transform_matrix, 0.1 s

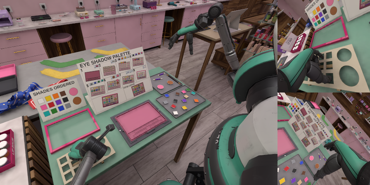R 363 -474 332, 0 0 -100, 100 0 0, 96, tips 15 -12 123, 21 106 124, 4 106 125, -13 107 122, -28 104 102. L 513 119 16, 0 0 -100, -100 -4 0, 47, tips 15 -4 125, 15 -90 126, 6 -44 74, -10 -40 66, -22 -39 60. Base. Camera 171 262 658, 39 -65 -66, -85 -53 3
right matrix: 0.000 1.000 -0.001 0.363 1.000 0.000 0.000 -0.474 0.000 -0.001 -1.000 0.332; gripper: 0.096; thumb: 0.015 -0.012 0.123; index: 0.021 0.106 0.124; middle: 0.004 0.106 0.125; ring: -0.013 0.107 0.122; little: -0.028 0.104 0.102
left matrix: 0.035 -0.999 0.000 0.513 -0.999 -0.035 0.002 0.119 -0.002 0.000 -1.000 0.016; gripper: 0.047; thumb: 0.015 -0.004 0.125; index: 0.015 -0.090 0.126; middle: 0.006 -0.044 0.074; ring: -0.010 -0.040 0.066; little: -0.022 -0.039 0.060
base: 0.000 0.000 0.000

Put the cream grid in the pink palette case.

left matrix: 0.035 -0.999 0.000 0.512 -0.999 -0.035 0.001 0.119 -0.001 0.000 -1.000 0.016; gripper: 0.041; thumb: 0.015 -0.008 0.125; index: 0.015 -0.085 0.126; middle: 0.006 -0.044 0.075; ring: -0.010 -0.040 0.067; little: -0.021 -0.039 0.060
